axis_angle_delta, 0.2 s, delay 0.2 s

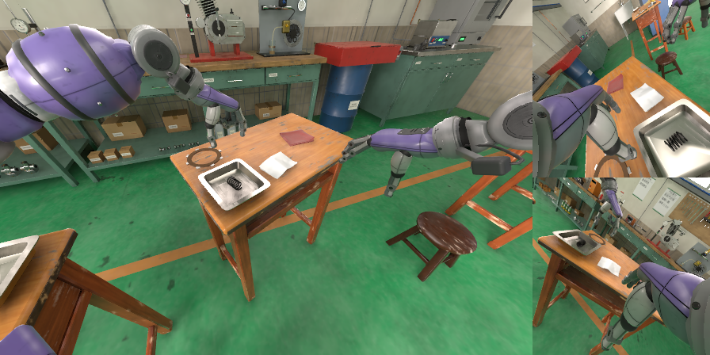R 590 -35 837, 8 18 -98, 41 89 20, 96, tips 15 -12 123, 21 106 124, 4 106 126, -13 106 122. L 560 310 862, 1 -1 -100, -91 42 -1, 49, tips 15 -3 125, 15 -91 125, 6 -44 74, -10 -41 66. Head 25 42. Camera 219 36 1097, 67 32 -66, 43 -90 0

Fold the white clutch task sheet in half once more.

done
